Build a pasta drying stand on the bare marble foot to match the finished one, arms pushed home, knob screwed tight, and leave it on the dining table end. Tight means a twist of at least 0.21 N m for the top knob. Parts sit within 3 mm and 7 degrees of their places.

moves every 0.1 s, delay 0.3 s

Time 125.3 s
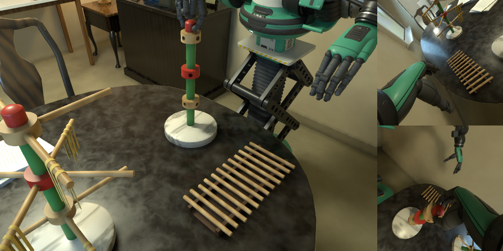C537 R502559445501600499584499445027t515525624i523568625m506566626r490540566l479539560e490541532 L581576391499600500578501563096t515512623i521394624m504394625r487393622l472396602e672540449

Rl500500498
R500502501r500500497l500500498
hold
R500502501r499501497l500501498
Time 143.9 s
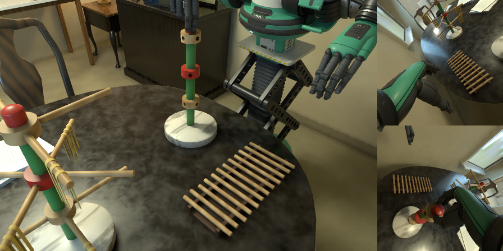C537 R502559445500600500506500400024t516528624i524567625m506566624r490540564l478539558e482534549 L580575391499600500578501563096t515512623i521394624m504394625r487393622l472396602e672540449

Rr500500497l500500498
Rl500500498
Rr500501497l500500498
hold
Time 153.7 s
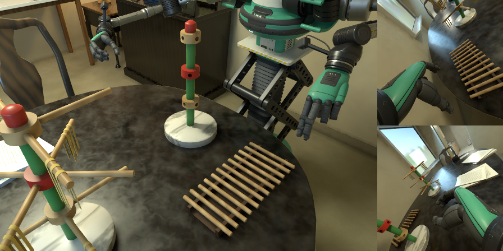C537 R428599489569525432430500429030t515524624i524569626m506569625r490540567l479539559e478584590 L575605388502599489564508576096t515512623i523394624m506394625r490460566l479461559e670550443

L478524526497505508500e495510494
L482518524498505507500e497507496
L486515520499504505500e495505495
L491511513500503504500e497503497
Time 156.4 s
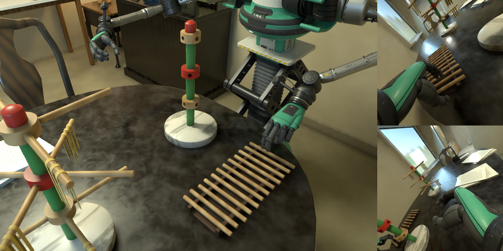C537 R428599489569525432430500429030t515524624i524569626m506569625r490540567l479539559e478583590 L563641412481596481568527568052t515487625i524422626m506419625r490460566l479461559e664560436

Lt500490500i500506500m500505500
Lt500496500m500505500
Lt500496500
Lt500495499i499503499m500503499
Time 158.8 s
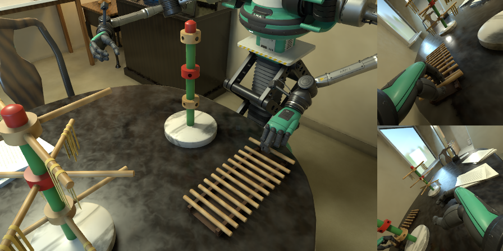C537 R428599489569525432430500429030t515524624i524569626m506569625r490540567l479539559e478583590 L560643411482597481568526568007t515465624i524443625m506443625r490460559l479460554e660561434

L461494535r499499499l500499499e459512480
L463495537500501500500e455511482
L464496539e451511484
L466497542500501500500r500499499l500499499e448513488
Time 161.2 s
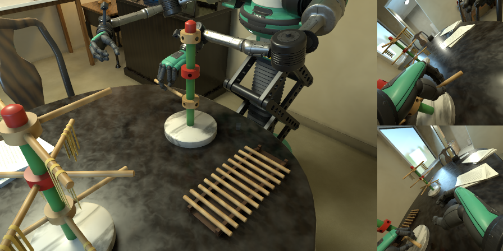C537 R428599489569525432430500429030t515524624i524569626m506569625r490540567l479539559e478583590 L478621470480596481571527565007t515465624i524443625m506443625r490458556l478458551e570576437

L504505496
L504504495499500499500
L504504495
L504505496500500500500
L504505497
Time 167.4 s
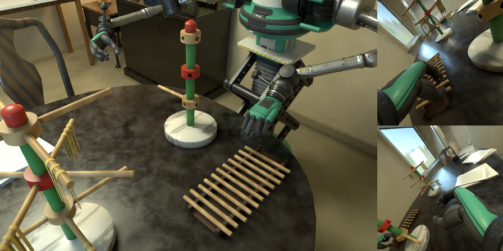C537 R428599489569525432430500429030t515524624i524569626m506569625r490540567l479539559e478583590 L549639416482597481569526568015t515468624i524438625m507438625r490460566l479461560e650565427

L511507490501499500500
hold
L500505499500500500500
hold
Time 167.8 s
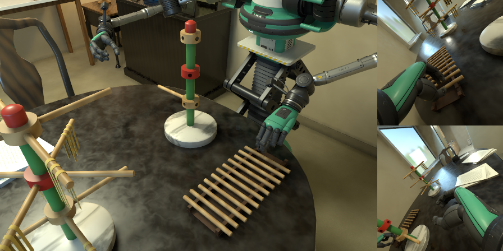C537 R428599489569525432430500429030t515524624i524569626m506569625r490540567l479539559e478583590 L557641408482597481569526568015t515468624i524438625m507438625r490460566l479461560e659562432

hold
hold
L499511499
L498519497499500501500
L497522497
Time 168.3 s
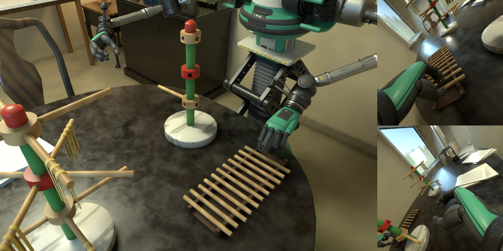C537 R428599489569525432430500429030t515524624i524569626m506569625r490540567l479539559e478583590 L558642407482597482568526568015t515468624i524438625m507438625r490460566l479461560e659561433

L497520497t500498500i500502500m500502500
L497514497t500496500i500504500m500504500
L498508498t500496500m500504500
L499505499t500496500i500504500m500505500
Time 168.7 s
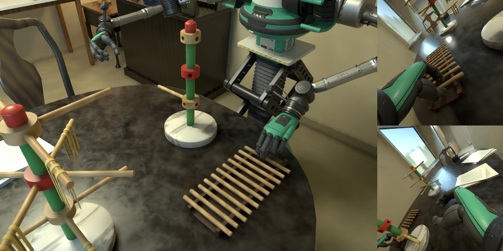C537 R428599489569525432430500429030t515524624i524569626m506569625r490540567l479539559e478583590 L557647406481596481568527568015t515468624i524438625m507438625r490460566l479461560e657563431

Lt500501500i500504500m499500500
Lt500498500i499500500m500501500
Lt500493498i499501499m500502499r500500499l500500499
Lt501488497i499503499m500505498r500500497l500500497
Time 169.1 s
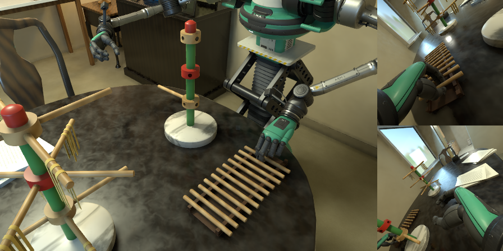C537 R428599489569525432430500429030t515524624i524569626m506569625r490540567l479539559e478583590 L557649405481596481568527568009t515466625i524442625m507442626r490460566l479461560e655564430

Lt501488496i499505498m499506497l501500497
L500503500r500500497
L500495500i499506498m500507497r500500497l501499497
L498485501500502500500
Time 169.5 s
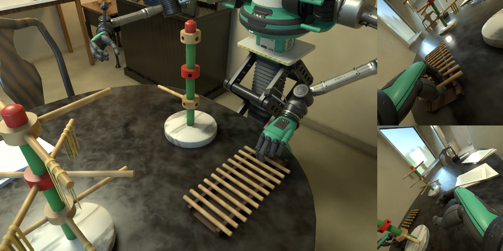C537 R428599489569525432430500429030t515524624i524569626m506569625r490540567l479539559e478583590 L556649405481596481568527568007t515464624i523442625m506442625r490460564l478461558e655564430

L489475502501508499500t501489497m500506498r500500497l500500498
L479468503501514499500r500499497l500500498
L467468505501517499500
L459472506501519499500r500499498l500499498
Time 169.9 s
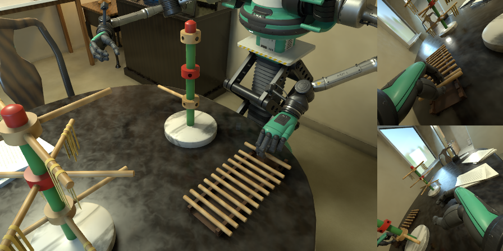C537 R428599489569525432430500429030t515524624i524569626m506569625r490540567l479539559e478583590 L556643405481596481570527567007t515464624i523442625m507443625r490460561l479460555e657563431

L455478507501520499500
L456483506501520499500e471501484
L458488506501520499500r500499499l500499499e468499484
L460491505500520499500
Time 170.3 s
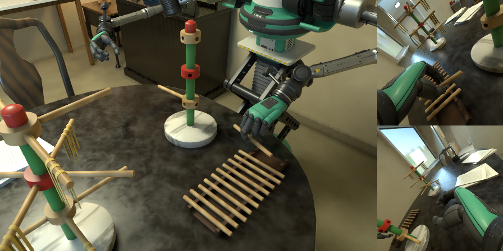C537 R428599489569525432430500429030t515524624i524569626m506569625r490540567l479539559e478583590 L541628408479597488585524547007t515464624i523442625m506443625r490459558l478459552e655562430

L462496505500520499500
L463497504500520499500r500499499
L466499503500520499500
L467501503500520499500
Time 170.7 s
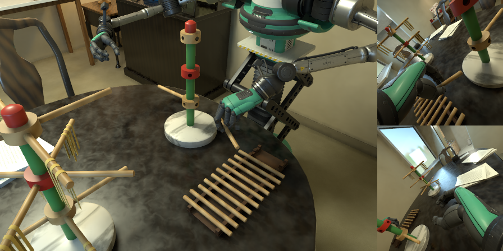C537 R428599489569525432430500429030t515524624i524569626m506569625r490540567l479539559e478584590 L523622410479598495595522521007t515464624i523442625m506443625r490458557l478458551e641562423

L468503504500520499500
L470505504500520499500
L471506504500520499500
L472506505499520499500
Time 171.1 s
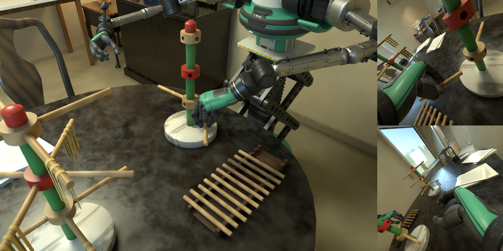C537 R428599489569525432430500429030t515524624i524569626m506569625r490540567l479539559e478584590 L508620412480598501598520493007t515464624i523442625m506443625r490458556l478458551e626562419

L472507507499520499500
L473507509499520499500
L474507512499520499500
L474506514499519499500
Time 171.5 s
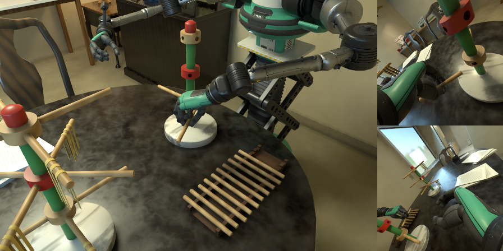C537 R428599489569525432430500429030t515524624i524569626m506569625r490540567l479539559e478584590 L496620414483598506592518465007t515464624i523442625m506443625r490458556l478458551e609567419

L476506517499518500500e455500518
L480505519499516500500
L485504517498512500500
L490505513499508499500
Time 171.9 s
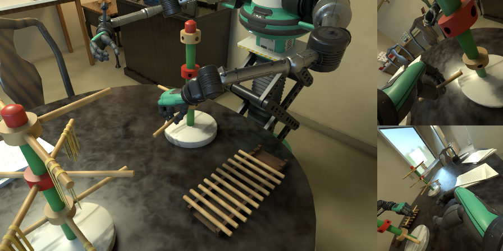C537 R428599489569525432430500429030t515524624i524569626m506569625r490540567l479539559e478584590 L485622420487599510578516440007t515464624i523442625m506443625r490458556l478458551e589570424

L495504507499504499500
hold
L501504500500500500500
hold
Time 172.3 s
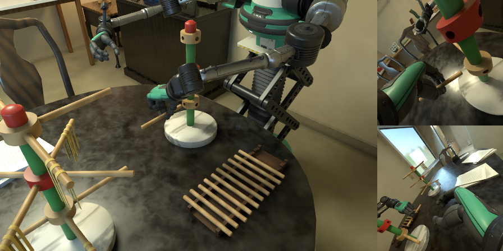C537 R428599489569525432430500429030t515524624i524569626m506569625r490540567l479539559e478584590 L479622427490599511567515428007t515464624i523442625m506443625r490458556l478458551e576570431

hold
L502505502500501501500
L505505503499502501500
L506505503
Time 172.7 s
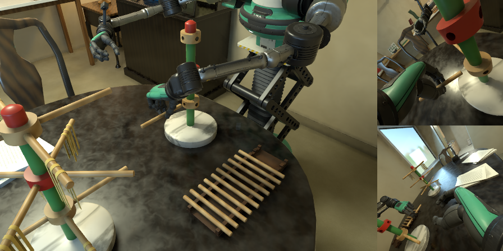C537 R428599489569525432430500429030t515524624i524569626m506569625r490540567l479539559e478584590 L480622427490599511567515427007t515464624i523442625m506443625r490458556l478458551e575570432

L505505504500501501500
L504505503
L503504503
L503504503i500504499m499506497r499499500
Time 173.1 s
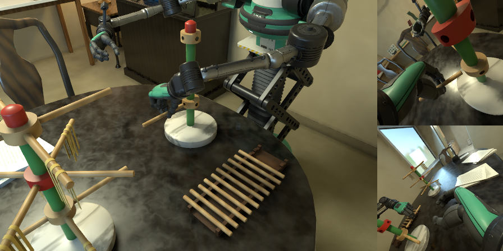C537 R428599489569525432430500429030t515524624i524569626m506569625r490540567l479539559e478584590 L481622428489599510566515426007t515464624i523442625m506443625r490458556l478458551e578570430

L503505503
hold
L501505501
hold
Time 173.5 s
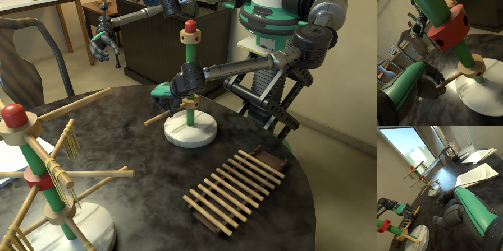C537 R428599489569525432430500429030t515524624i524569626m506569625r490540567l479539559e478584590 L482622429488599510565515426007t515464624i524442625m506443625r490457556l478458551e580570429

hold
L503504503
L505504505499500499500
L506505505
L505505505
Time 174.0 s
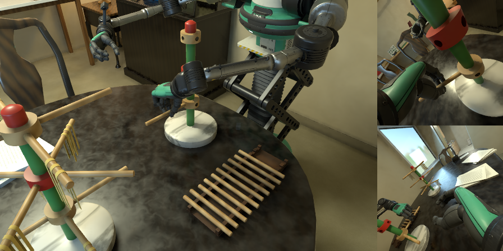C537 R428599489569525432430500429030t515524624i524569626m506569625r490540567l479539559e478584590 L483622430489599510565515426007t515464624i524442625m506443625r489457556l478458551e581570428

L505505504
L504505503
hold
L501505502
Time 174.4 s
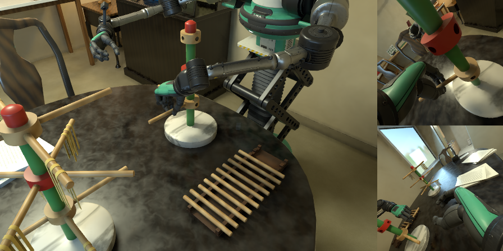C537 R428599489569525432430500429030t515524624i524569626m506569625r490540567l479539559e478584590 L485622432489599509565514426007t515464624i524442625m506443625r489457556l478458551e584570427

hold
hold
L501504501t501491497m500504498
L501503501t501497499i500501499m500501499
Lt500501500i500499500m500499500
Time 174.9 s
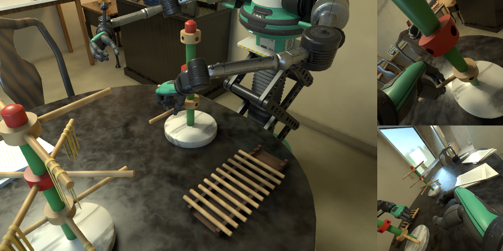C537 R428599489569525432430500429030t515524624i524569626m506569625r490540567l479539559e478584590 L485622432489599509565514426007t514464624i524442625m506443625r489457556l478458551e585570426

Lt500501500i500499500m500499500
L501504500t500502500i500498500m500498500
Lt500502500i500497500m500498500
Lt501505500i500494500m500495500r500501501l500501501
Lt501507500i500493500m500493500r500500503l500500503
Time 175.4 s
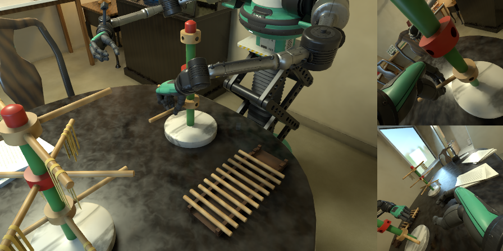C537 R428599489569525432430500429030t515524624i524569626m506569625r490540567l479539559e478584590 L486621432489599509565514426010t514466625i524441625m506441625r489457556l478458551e585570426

Lr500502506l501502505
L500503500r500501503l501501503
L501496499r501503504l501502504
L502487499t500495500i499503500m501503500r500501505l501501504e503489497
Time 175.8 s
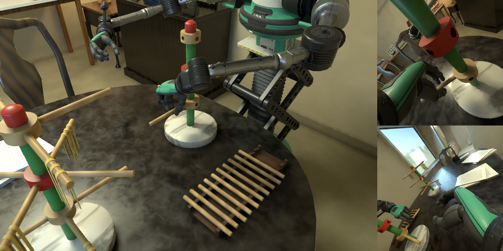C537 R428599489569525432430500429030t515524624i524569626m506569625r490540567l479539559e478584590 L486621432489599509565514426020t515471625i524435625m506436625r490458557l478459552e585570426

L504481498500498500500i499505500m501505500
L506480496500494500500t500498500i499500500m500501500
L512483493501488501500t501495498i500502499m500502499r500499500l500500499
L518487490501483501500t500500499i501500500m499500500r500500501l500499500
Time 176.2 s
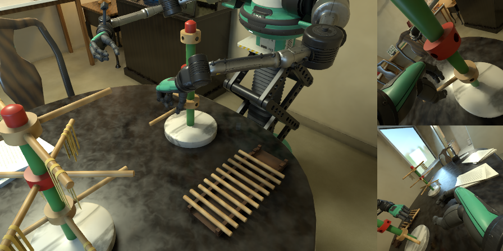C537 R428599489569525432430500429030t515524624i524569626m506569625r490540567l479539559e478584590 L486618432489599509565514426024t515473624i524433625m506434625r490460564l479461558e586568426

L523493488501481501500t500496499i500503499m500503499r501500500l500500499
L527498487501481501500t500494499i499504499m500504499r500500497l500500498
L529504487502481501500t501490498i499505499m500505498r500500497l501500497e546492494
L530507487501481501500t501493498r500500497
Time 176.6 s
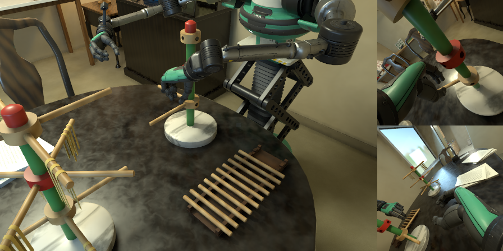C537 R428599489569525432430500429030t515524624i524569626m506569625r490540567l479539559e478584590 L491609429487599508576515437016t515467623i524436625m506437625r490460566l479461559e596564421

L530510487501481501500t500496499i500502500r500500497l501499498
L529514487501481501500t499510502i501497501m500496502r500500502l500500502
L529516488500481501500t499510503r500500502l500500502
L528518489500481501500
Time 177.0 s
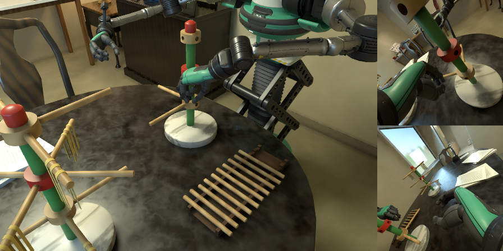C537 R428599489569525432430500429030t515524624i524569626m506569625r490540567l479539559e478583590 L502607423483598505590517461003t516459622i523441624m506442623r490460563l479461556e614561418

L528519490500481502500r500500502l500500502
L527521490501481502500
L527522491501480501500
L526524491500480501500
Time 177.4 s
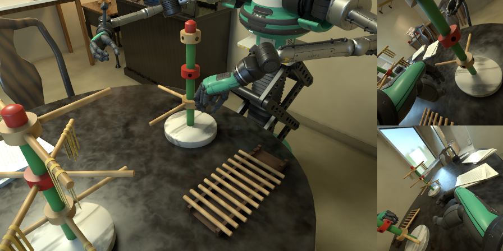C537 R428599489569525432430500429030t515524624i524569626m506569625r490540567l479539559e478583590 L514612417481598501597519488015t515468624i524438625m506438625r490460564l479461558e631560420

L526525491499481501500
L526526491500481501500
L527526491500481501500
L527527490499480501500
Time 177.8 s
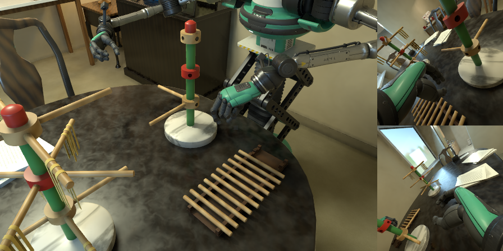C537 R428599489569525432430500429030t515524624i524569626m506569625r490540567l479539559e478583590 L526619413479598495596522516016t515469624i524438625m506438625r490460566l479461559e643561424

L528528489499480501500
L528528489499481501500
L528528489499482501500
L526526489499484501500
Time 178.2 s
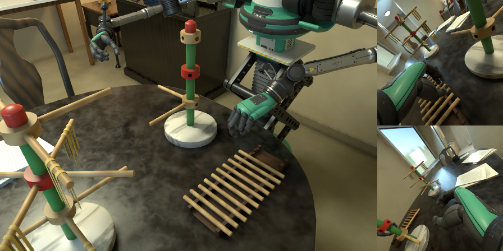C537 R428599489569525432430500429030t515524624i524569626m506569625r490540567l479539559e478583590 L537628409479597489588523542016t515469624i524438625m506438625r490460566l479461559e650562427

L521521491499488501500
L515516494500491501500
L508511497500495500500
hold
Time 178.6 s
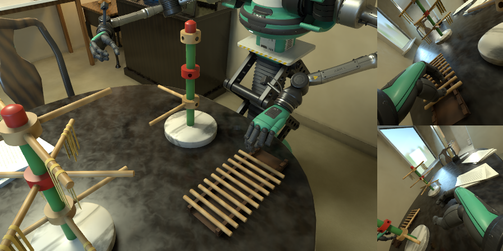C537 R428599489569525432430500429030t515524624i524569626m506569625r490540567l479539559e478583590 L549638404481597483574525563016t515469624i524438625m506438625r490460566l479461559e654563430

hold
L500505500
L499512499
L497519498
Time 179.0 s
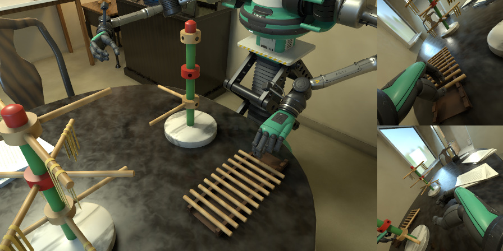C537 R428599489569525432430500429030t515524624i524569626m506569625r490540567l479539559e478583590 L553641402482597481568526568016t515469624i524438625m506438625r490460566l479461559e655563430

L497522497
L497520497t500497500i500501500m500502500
L498514497t500495500i500503500m500504500
L497508498499500501500t500495500i500504500m500505500
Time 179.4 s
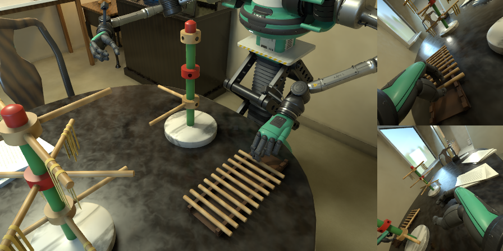C537 R428599489569525432430500429030t515524624i524569626m506569625r490540567l479539559e478583590 L552645402482597481568526568016t515469624i524438625m506438625r490460566l479461559e653564429

Lt500495500i500504500m500505500
L500504499500500500500t500501500i500504500m500499500
Lt500497499i499500500m500501499
Lt501492497i499501499m500503498r500500499l500500499
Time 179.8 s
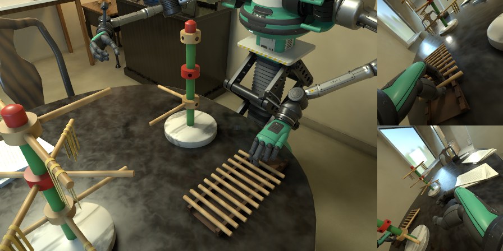C537 R428599489569525432430500429030t515524624i524569626m506569625r490540567l479539559e478583590 L551649400481596480568527568009t515466625i524441625m506441625r490460566l479461559e651566428

L500505500t501487496i499503499m500506498r500500497l500500497
Lt501487496i499505498
L500503500r500500497l501499497
L500496500500501500500r500500497l501499498
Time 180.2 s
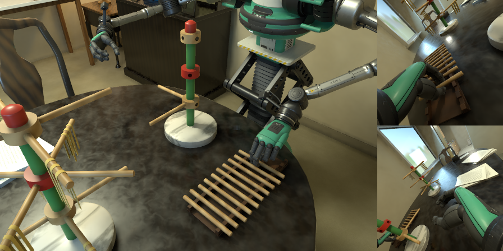C537 R428599489569525432430500429030t515524624i524569626m506569625r490540567l479539559e478583590 L551649400482596481568526568008t515465624i523441625m506442625r490460565l479461559e651566428

L499486502500503500500m499506497r500500497l501499498
L495478510500508500500r500500497l500500498
L490473520501514499500
L486473529501517499500r500499497l500500498
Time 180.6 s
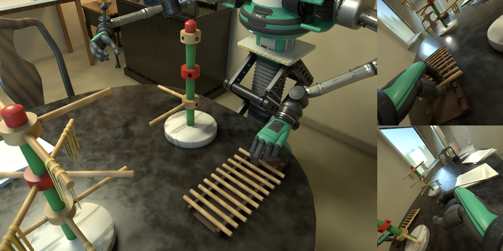C537 R428599489569525432430500429030t515524624i524569626m506569625r490540567l479539559e478583590 L551646400481596481569526568007t515464624i523441625m507442625r490460561l479460555e651565428

L484475534501519499500
L483479536501519499500
L484483536501519499500r499499499l500499499
L485487536501519499500
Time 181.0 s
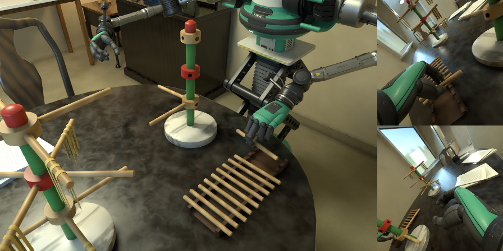C537 R428599489569525432430500429030t515524624i524569626m506569625r490540567l479539559e478583590 L547633410479597486581525553007t515464624i523441625m506442625r491459558l479460553e656562430

L485489534501520498500
L487493532501520498500t500489497r500499499l500499499
L488495531500519499500
L489498529500519499500
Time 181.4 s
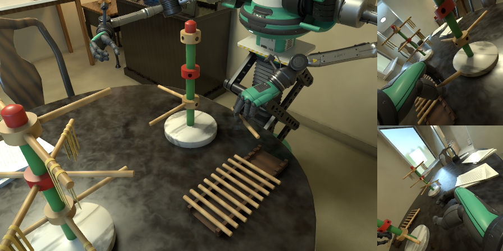C537 R428599489569525432430500429030t515524624i524569626m506569625r490540567l479539559e478583590 L540625425478597492593523528007t515464624i523441625m506442625r490458557l478459552e656561430

L489500528500519499500e486498491
L490502526500519499500e485498492
L491502525500519498500
L493505526501520498500
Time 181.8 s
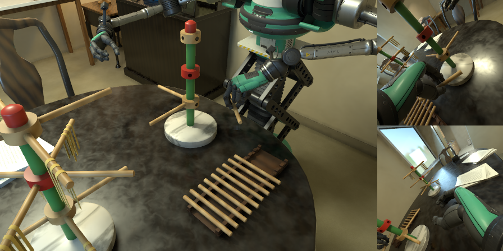C537 R428599489569525432430500429030t515524624i524569626m506569625r490540567l479539559e478583590 L535621438479598498598521501007t515464624i523441625m506442625r490458556l478458551e652562428

L492505524500520499500
L492505523500519499500
L492506522500519499500
L492506522500519499500
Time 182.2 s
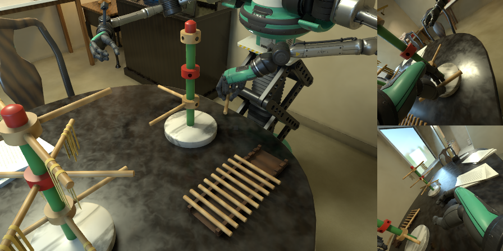C537 R428599489569525432430500429030t515524624i524569626m506569625r490540567l479539559e478583590 L531620449482598504595519473007t515464625i523441625m506442625r490458556l478458551e645561424

L492507521499519498500
L492507520499519498500
L492506518499518499500e473501495
L493505515499515500500
